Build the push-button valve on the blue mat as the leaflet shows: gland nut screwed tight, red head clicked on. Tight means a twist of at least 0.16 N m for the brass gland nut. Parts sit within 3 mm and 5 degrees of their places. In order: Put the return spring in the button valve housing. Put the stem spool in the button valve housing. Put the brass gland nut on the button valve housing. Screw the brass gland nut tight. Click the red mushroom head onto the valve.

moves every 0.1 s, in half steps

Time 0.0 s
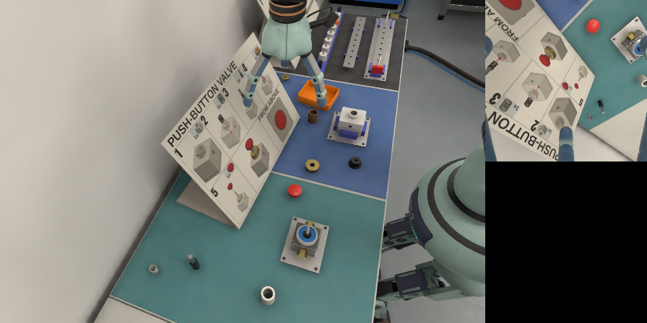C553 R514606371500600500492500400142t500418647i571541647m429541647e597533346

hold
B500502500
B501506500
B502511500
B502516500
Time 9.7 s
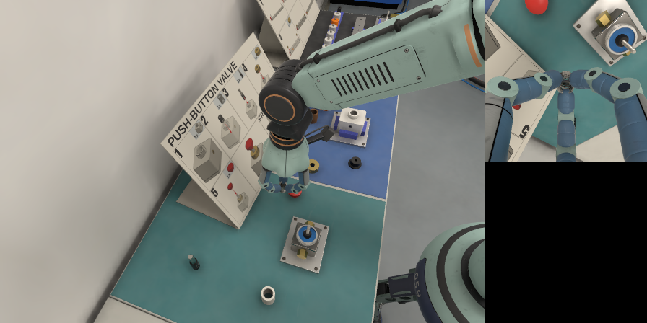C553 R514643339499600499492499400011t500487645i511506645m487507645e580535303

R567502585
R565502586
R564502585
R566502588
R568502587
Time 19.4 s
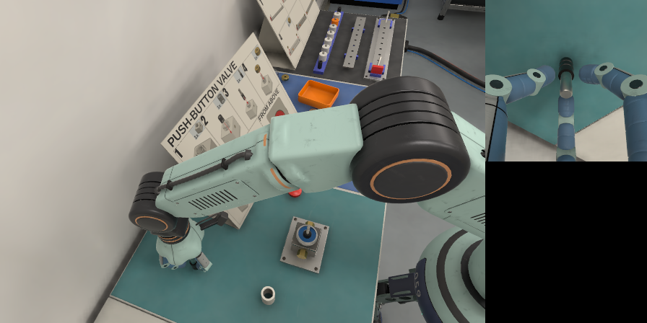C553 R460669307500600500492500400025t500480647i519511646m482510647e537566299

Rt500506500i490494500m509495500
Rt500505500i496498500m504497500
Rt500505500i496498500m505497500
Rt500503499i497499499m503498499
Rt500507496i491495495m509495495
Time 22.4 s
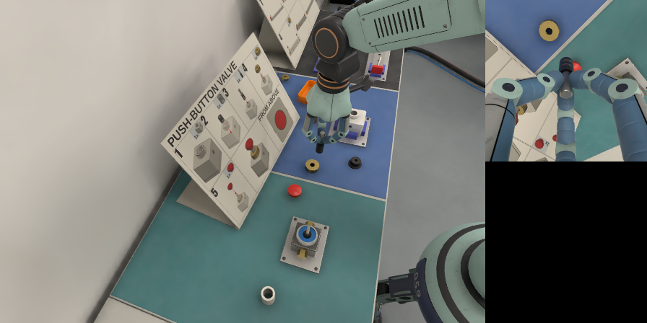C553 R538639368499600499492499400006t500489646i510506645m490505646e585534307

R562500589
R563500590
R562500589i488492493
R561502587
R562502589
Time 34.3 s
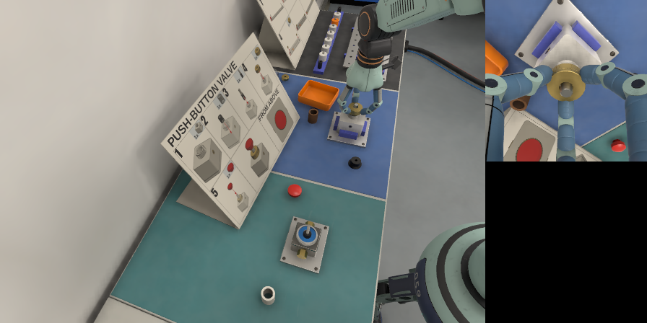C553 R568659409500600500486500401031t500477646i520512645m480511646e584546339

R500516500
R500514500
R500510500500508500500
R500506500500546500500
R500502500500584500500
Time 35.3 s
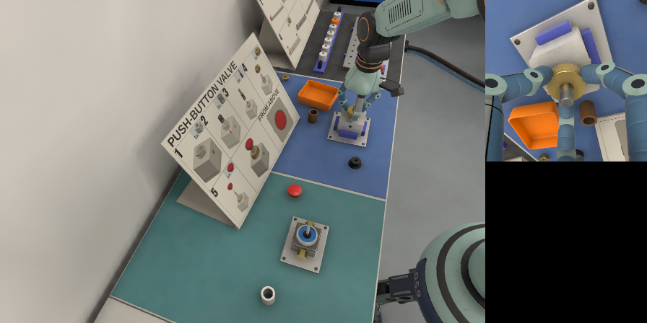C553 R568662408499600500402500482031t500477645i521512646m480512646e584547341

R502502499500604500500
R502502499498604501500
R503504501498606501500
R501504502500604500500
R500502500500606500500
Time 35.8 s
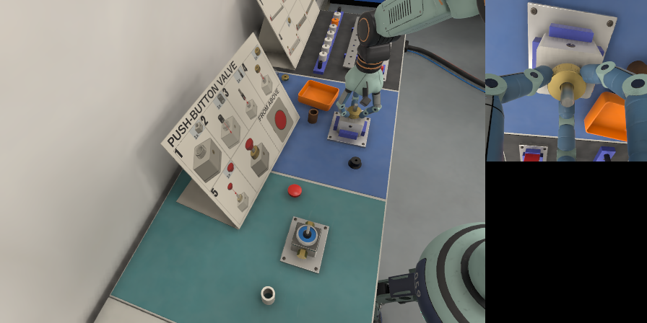C553 R568662408500600501432499573031t500477645i521512646m481512646e584547341

R502502499500606500500
R502504499500604500500
R500504500498604501500
R500502500498606501500
R502504499500606500500
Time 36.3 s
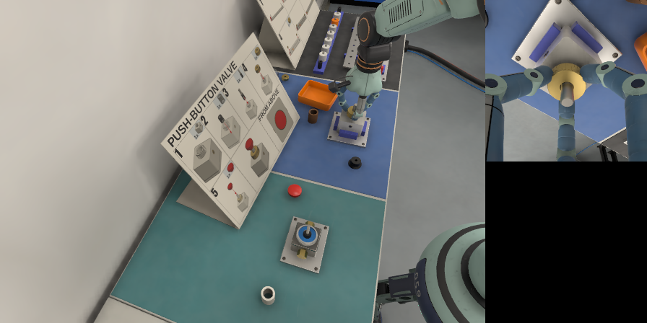C553 R568662408500600500526500597031t500477645i521512646m481512645e584547341

R502504499500604500500
R503502501500606500500
R503504501500606500500
R500504500500606500500t500516493i478491489m519486489
R500502500498606501500
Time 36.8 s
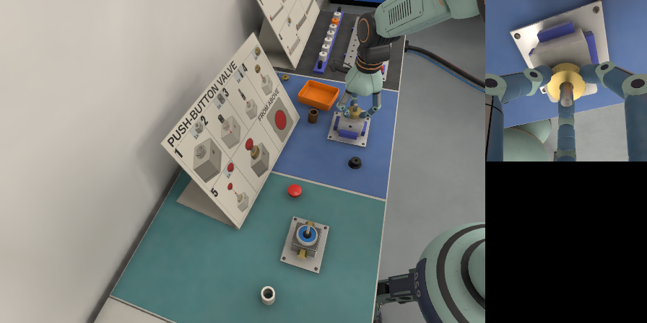C553 R568662408500600501595500530031t500477645i521512646m480511645e584547340

R503502501498606501500
R503504501500606500500
R500504500499606498500
R500502500499606498500
R500502500500606500500t500518492i479490489m521487488
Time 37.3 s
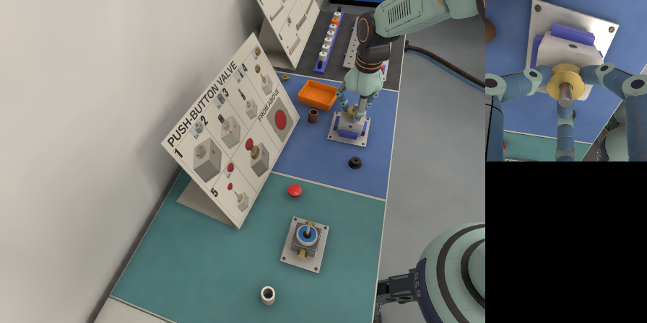C553 R568662408500600500576500435031t500476646i520512645m480510646e584547341

R500504500500596500500
R500502500500560500500
R500502500500520500500
hold
Rt500517492i480489490m521488488
Rt500513495i485492493m516491492
Rt500504499i495497498m506497498
Rt500499500i501501500m499500500
Rt500497500i502502500m497501500
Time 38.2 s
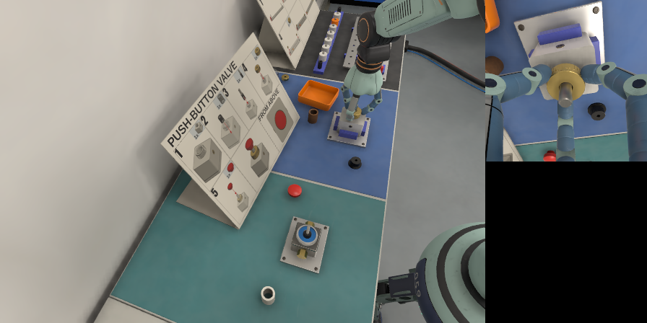C553 R568662408499600500548501412034t500475646i522513646m478512646e584547340

Rt500495500i504502500m496502500
Rt500493500i506504500m493504500
Ri506503501
Rm497503501
R500500500500494500500t500499501
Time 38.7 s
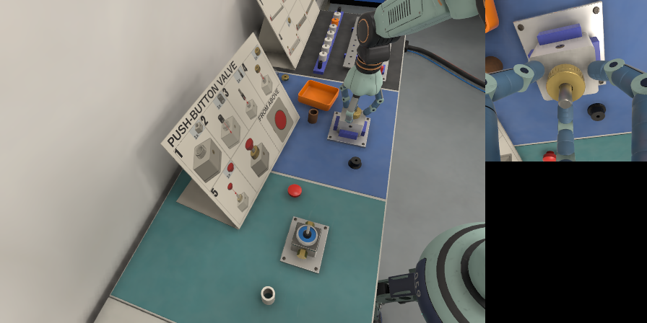C553 R568663408500600500548500412049t500467646i528516646m472516646e584547341

R501500502500456500500
R501500502500414500500
R500500500500396500500
R500500500500394500500
R500500500500392500500
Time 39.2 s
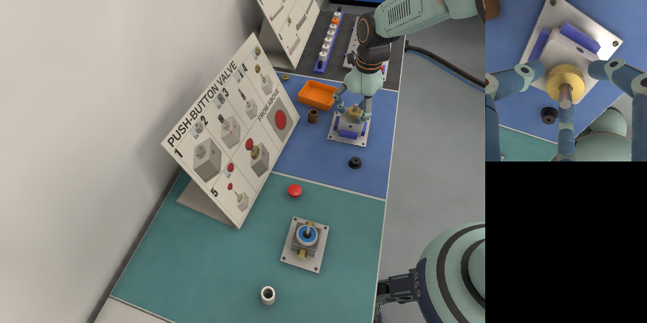C553 R568663408500600500597500477049t500467647i528516646m472516647e584547341

R500500500500392500500
R500500500500392500500
R500498500500392500500
R500498500500392500500
R500500500501392502500
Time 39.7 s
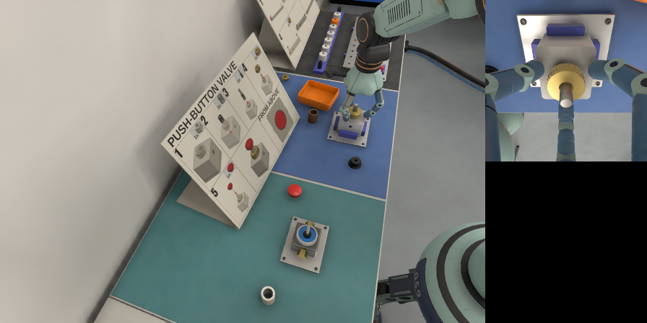C553 R568662408500600500569500572049t500467647i528516646m472516647e584547341

R500500500500396500500
R500500500500394500500
R500500500500392500500
R500500500500394500500
R500500500500396500500
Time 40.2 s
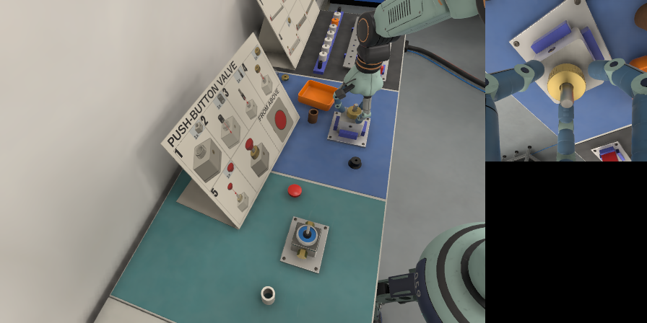C553 R568662408500600500485500599049t500467647i528516646m472516647e584547341

R500500500500394500500
R500498500500394500500
R500498500500394500500
R500500500500394500500
R500500500500392500500
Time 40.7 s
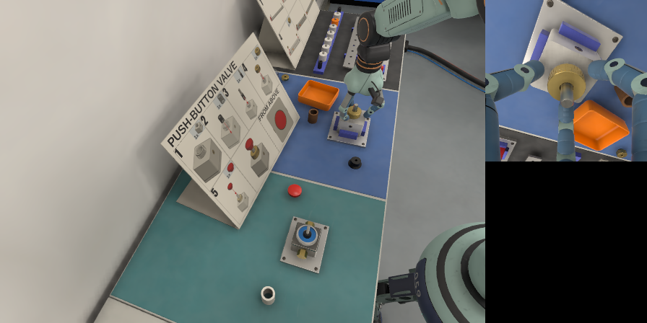C553 R568662408500600500404500529049t500467647i528516646m472516647e584547341

R500500500500392500500
R500500500502394499500
R500500500502396499500
R500500500500394500500
R500500500500392500500
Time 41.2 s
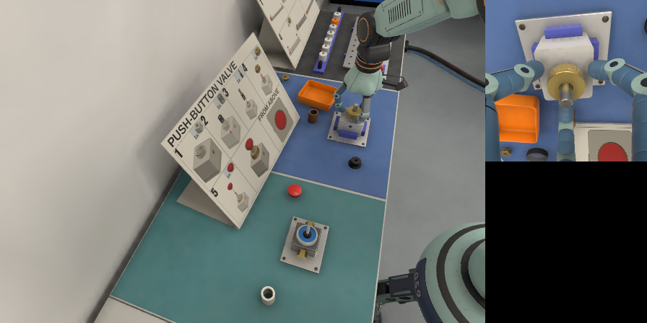C553 R568662408500600500425500434049t500467647i528516646m472516647e584547341

R500500500500392500500
R500500500500394500500
R500500500500402500500
R500500500500438500500
hold
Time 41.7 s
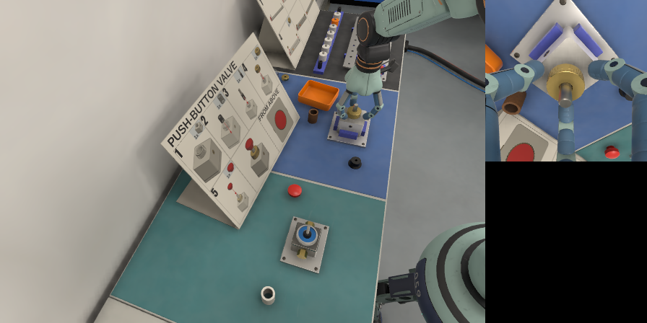C553 R568662408500600500494500400049t500467647i528516646m472516647e584547341

hold
hold
Rt500506500i492495500m505497500
hold
Rt500506500i496497500m505497500
Rt500505500i497498500m505497500
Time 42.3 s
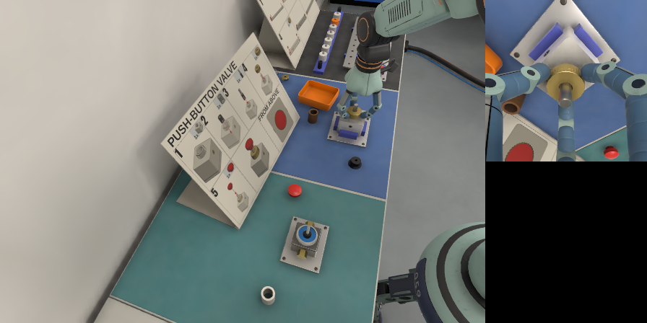C553 R568662408500600500493500400036t500474647i522513647m477513647e584547341

Rt500506498i493496497m507496497
Rt500512495i485491493m515491493
R500500500500524500500t500513494i484491492m516491492
R500498500500568500500t500511495i485492493m514492493
R500498500500596500500
R500498500500606500500t500512495i484491492m515490492
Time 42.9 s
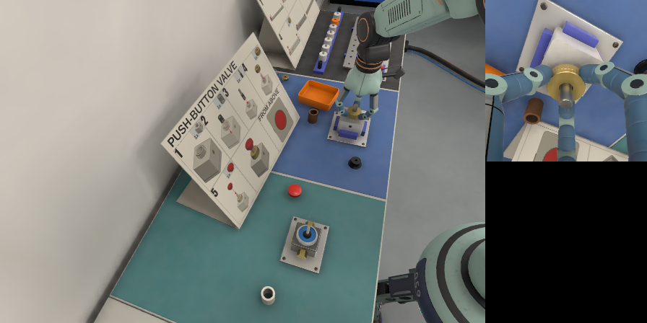C553 R568662408500600500452500412031t500476646i521511646m480513646e584547341

R500498500500608500500t500513495i482491492m516489492
R500498500500606500500i482490491
R500498500500606500500
R500498500500608500500i482491492
R500498500500606500500
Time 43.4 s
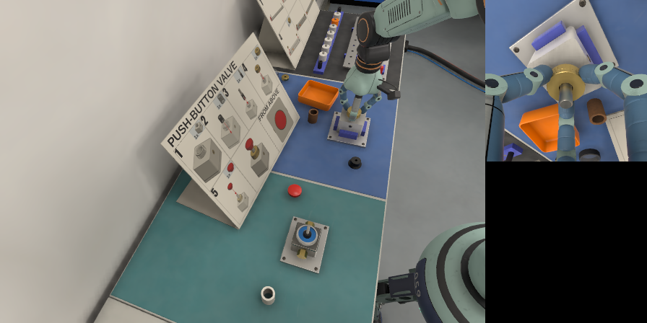C553 R568662408500600500400500496031t500476646i520511646m480512646e584547341

R501498502500608500500t500512495i483491492m515490492
R501498502500608500500
R502500499500608500500i484492492m514490493
R502500499500606500500
R500498500500608500500t500511495
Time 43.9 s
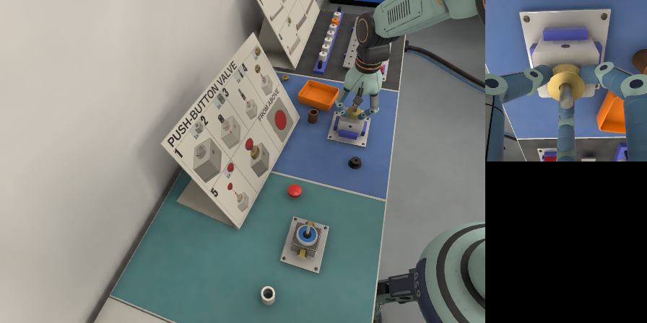C553 R568662408500600500446500584031t500476646i520511646m479512646e583547341

R501498502500606500500
R503498501500606500500
R502498499500606500500t500512495
R502500499501606502500
R502500499501608502500t500513495i483491492m516490492
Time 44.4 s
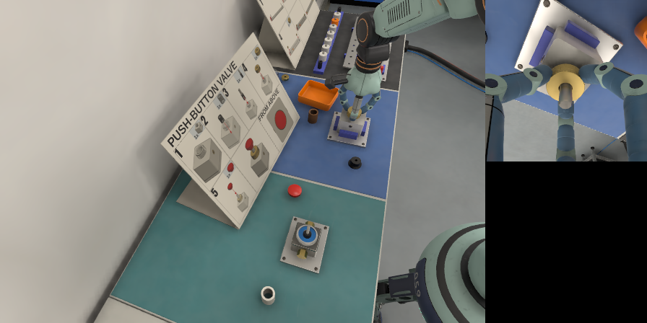C553 R568662408500600500543500590031t500476646i520511646m479512646e584547341

R502498499500608500500
R502498499500608500500
R500500500500608500500
R500500500498608501500
R500498500498608501500i483492492m515490493
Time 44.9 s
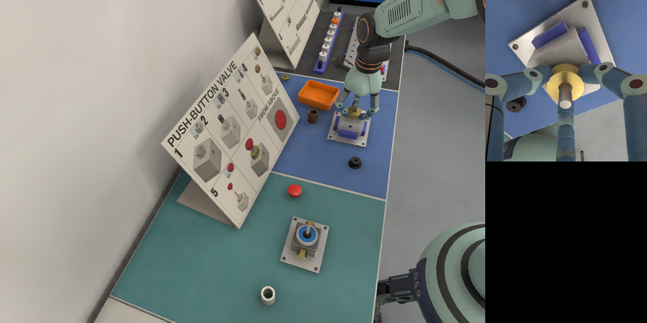C553 R568663408500600500599500510031t500476646i520511646m479512646e584547341

R500498500500610500500
R500498500500610500500
R499498498500608500500
R500498500500608500500t500512495i485492493m515491493
R500498500500582500500
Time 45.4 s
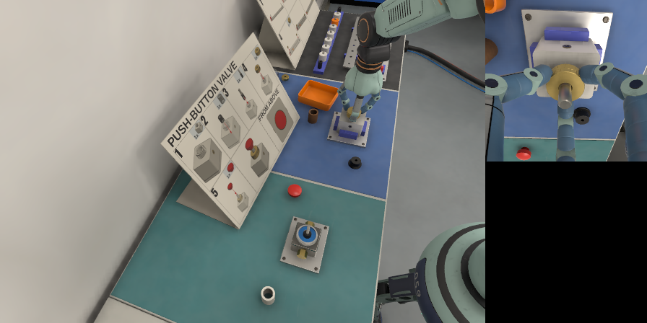C553 R568663408499600500559500419031t500476646i520511646m479512646e584547341

R500498500500538500500m514491493
hold
Ri486492493
R500498500500500500500
Rt500506498i493496497m507495497
Rt500501500i499500500m501500500
Rt500498500i502501500m498501500
Rt500496500i503502500m497502500
Rt500492500i507504500m494503500
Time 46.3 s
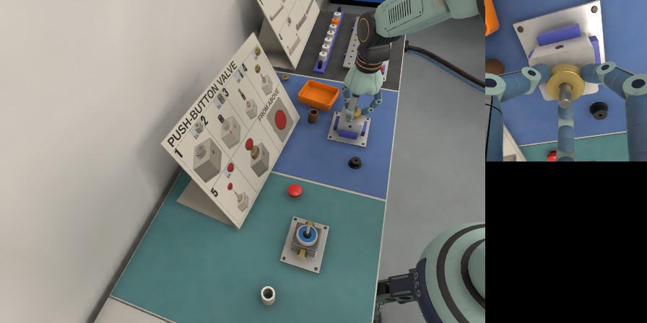C553 R568662408499600500545500411036t500473646i522513646m477513647e584547341

Rm494503500
Rt500496500
Rm498501500
R500502500500476500500
R500500500500432500500
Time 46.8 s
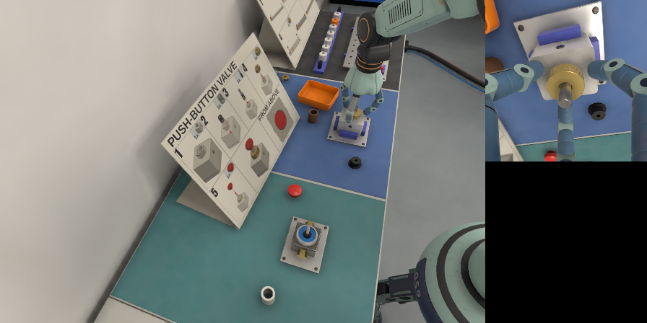C553 R568662408499600500551500414050t500467647i528516647m471516647e584547341

R500500500500404500500
R500500500500394500500
R500500500502392499500
R500500500502394499500
R500500500500392500500
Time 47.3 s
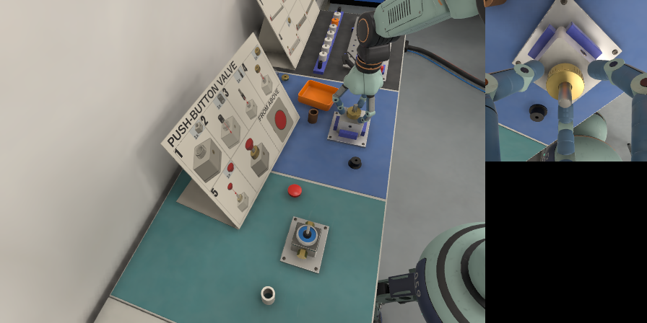C553 R568662408500600500600500495050t500467647i528516647m471516647e584547340

R500500500500392500500
R500500500500392500500
R500500500500394500500
R500500500500392500500
R500500500500392500500
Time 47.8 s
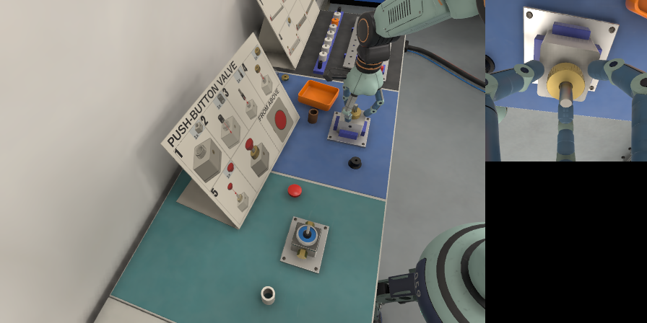C553 R568662408500600500556500583050t500467647i528516647m471516647e584547341

R500500500500392500500
R500500500500392500500
R500500500500394500500
R500500500500394500500
R500500500500394500500
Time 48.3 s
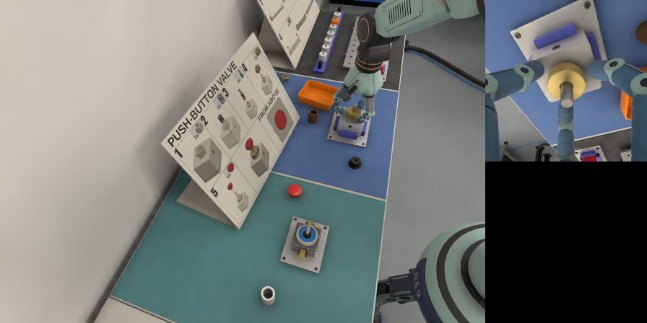C553 R568662408499600500458500591050t500467647i528516647m471516647e584547341

R500500500500392500500
R500500500502392499500
R500500500502394499500
R500500500500392500500
R500500500499394498500
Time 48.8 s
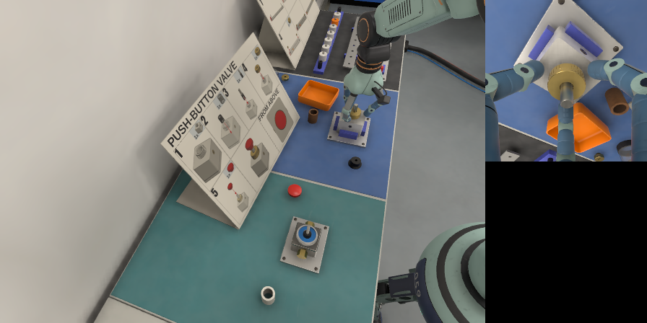C553 R568662408499600500402499521050t500467647i528516647m471516647e584547341

R500500500502392499500
R500500500500392500500
R500500500500392500500
R500500500500394500500
R500500500500394500500
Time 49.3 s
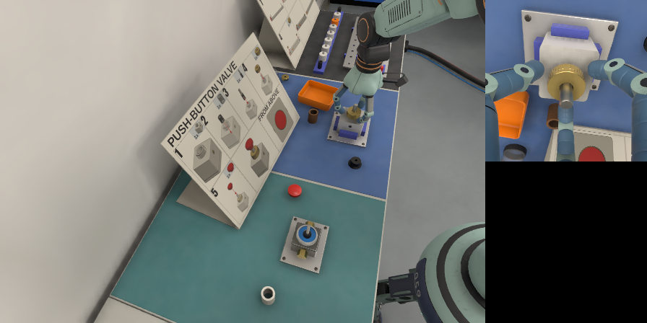C553 R568662408500600500439500421050t500467647i528516647m471516647e584547341

R500500500500392500500
R500500500500418500500
R500500500500460500500
hold
hold
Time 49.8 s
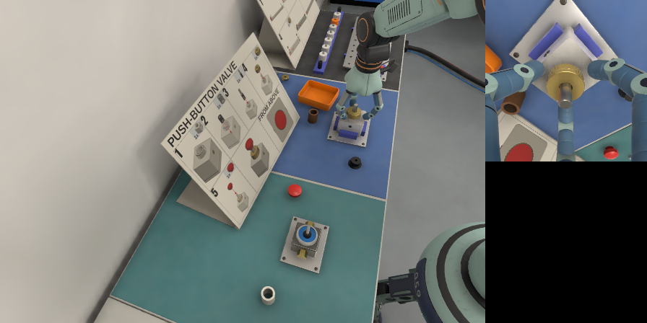C553 R568662408500600500494499400050t500467647i528516647m471516647e584547341

Rt500505500i496498500m505498500
hold
Rt500505500i496498500m505498500
Rt500505500i496497500m505497500
Rt500505500i496497500m504497500
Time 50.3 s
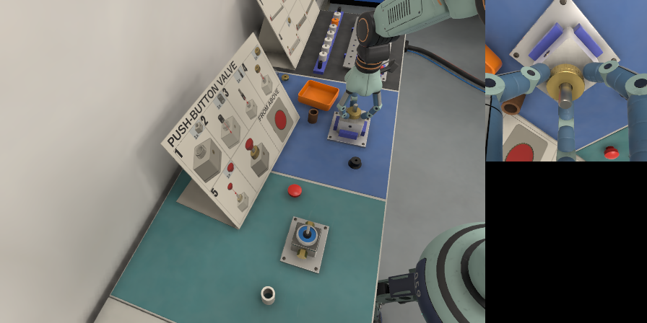C553 R568662408500600500493500400036t500474647i523513647m477513647e584547341

Rt500501500i499499500m502499500
Rt500506497i492496496m509495496
Rt500508497i490495496m511493495
R500500500500508500500t500508497i491495496
R500500500500546500500t500509496i489494495m512493494
R500498500500584500500t500511496i487493494m514491493
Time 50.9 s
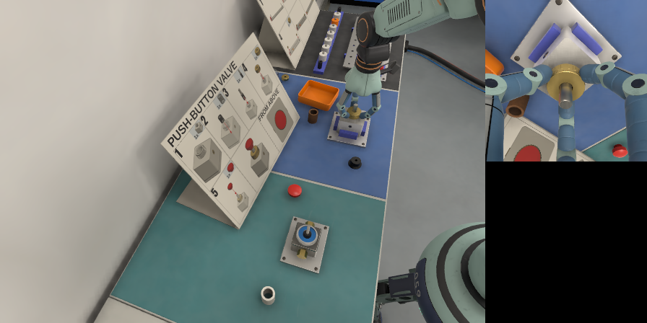C553 R568663408500600500478500402032t500476646i521511646m479513646e584547341

R500498500500604500500i486493494m515490493
R500498500500608500500t500513494i483491492m517489491
R500498500500606500500t500515494i481490491m519488490
R500500500500606500500t500515493i481490490m519487489
R500500500500608500500
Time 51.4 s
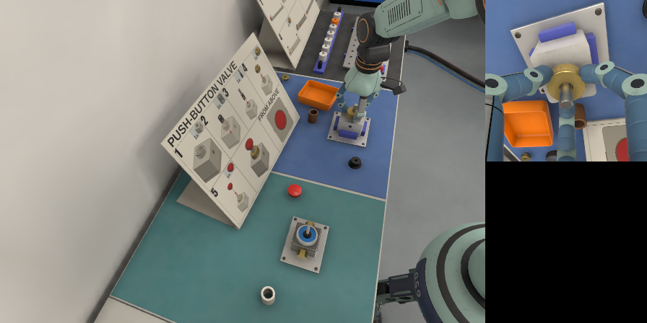C553 R568663408500600500406500467031t500477646i521511645m480513646e584547341

R500498500500606500500i481491491m518487490
R500498500500608500500
R500500500500608500500
R500500500500608500500
R500498500498606501500
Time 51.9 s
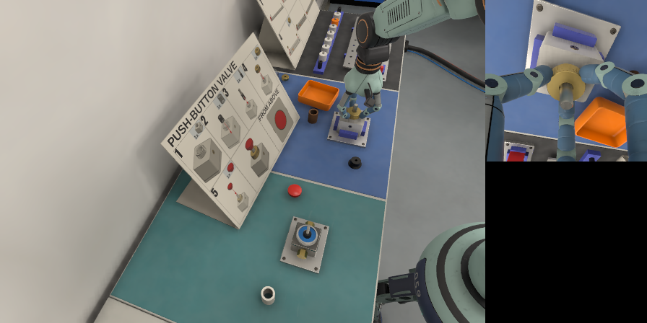C553 R568663408500600500422500563031t500477646i521511646m480512646e583547341

R500498500498608501500
R500500500500608500500
R500498500500606500500
R500498500500608500500
R500500500500606500500
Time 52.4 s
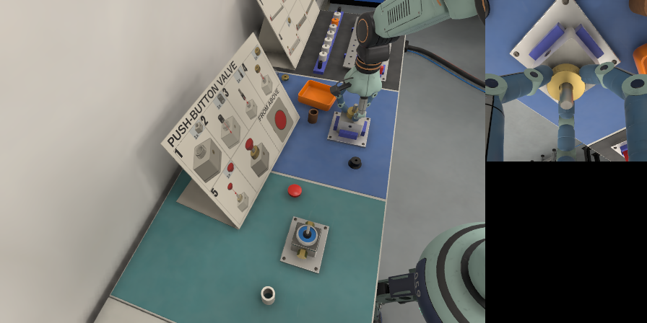C553 R568663408500600500514500599031t500477646i520511645m480512646e583547341

R502498499500606500500
R502498499500608500500
R500500500500608500500
R500500500500610500500
R502498499500608500500
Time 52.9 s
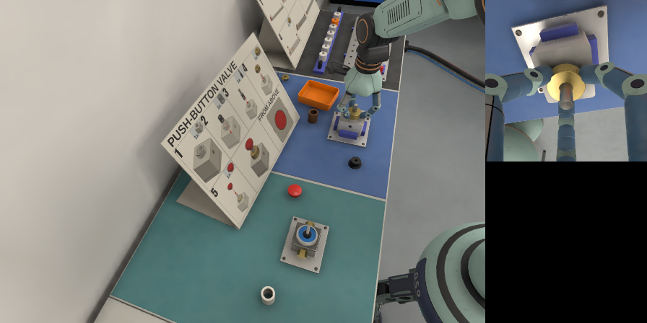C553 R567663408500600500592500538031t500477646i520511646m480512646e583547341

R502498499500606500500
R502500499500608500500
R500500500500608500500
R500500500500608500500
R500500500500608500500
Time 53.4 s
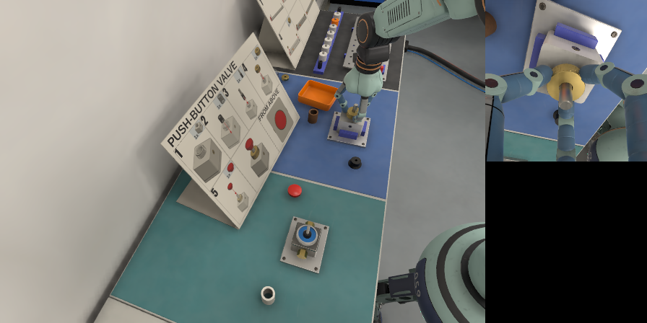C553 R568663408500600500581500442031t500476646i520511645m480512646e583547341

R500498500500600500500
R500498500500560500500
R500498500500522500500
Rt500512495i485492493m515489492
Rt500510496i488494495m512491494
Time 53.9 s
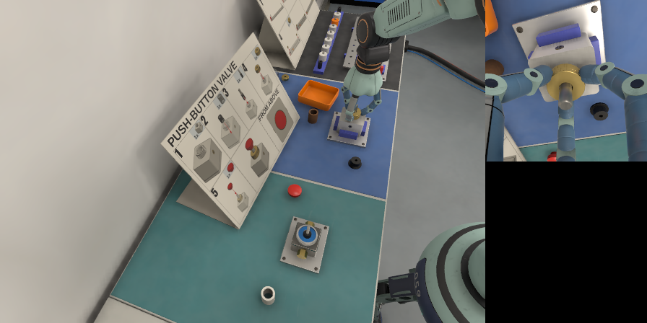C553 R568663408500600500544500410031t500476646i520511646m479512646e583547341

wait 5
Rt500505498i494497497m506495497
Rt500499500i499500500m501500500
R500498500t500498500i502501500m498501500
Rt500496500i503502500m497502500
Rt500493500i506504500m494503500
Ri506504500m494503500
Rm496502500
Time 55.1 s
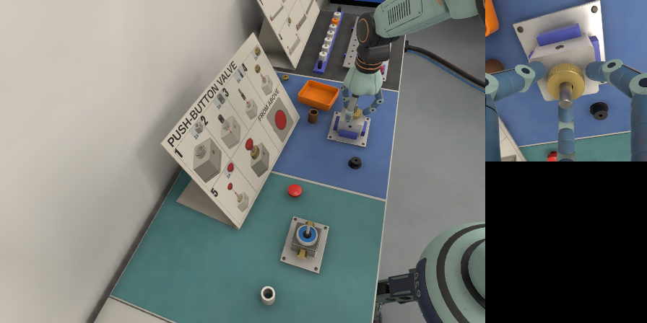C553 R568663408500600500545500410046t500469646i526515646m473515646e584547341

hold
R500500500500476500500
R500500500500432500500
R500500500500402500500
R500500500500392500500
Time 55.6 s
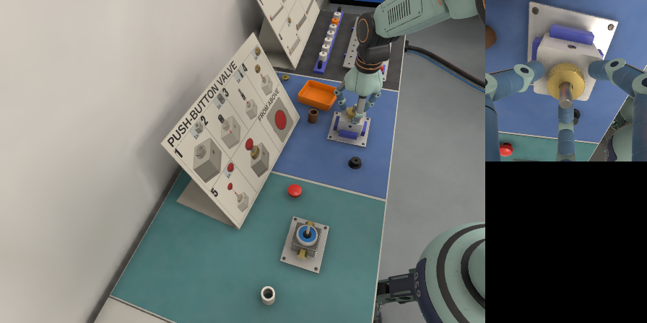C553 R568663408500600500585500447049t500467646i529517646m472516646e584547341

R500500500500390500500
R500500500500392500500
R500500500500390500500
R500500500500394500500
R500498500500394500500
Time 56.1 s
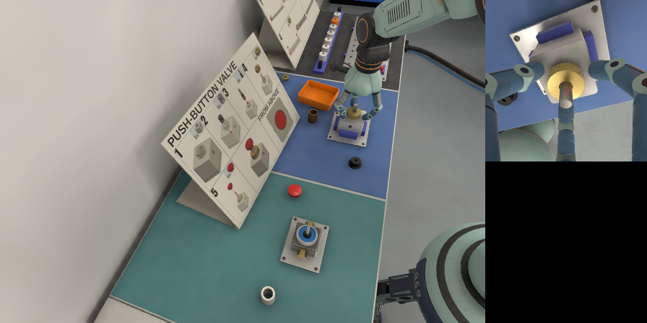C553 R568663408500600500589500546049t500467646i529517646m472516646e583547341

R500498500500392500500
R500500500500394500500
R500500500500392500500
R500500500500392500500
R500500500500392500500
